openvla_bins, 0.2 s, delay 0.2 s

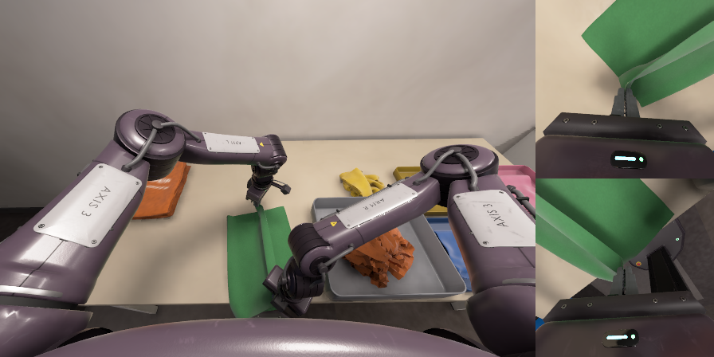R 27 331 538, -21 63 74, 79 56 -25, 2. L -41 94 738, -15 64 75, -47 62 -62, 2. Base. Head 0 50. Camera 721, -1 -64 -77

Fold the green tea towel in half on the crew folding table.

141 133 137 130 131 124 0 141 133 137 130 134 125 0 128 128 128 128 128
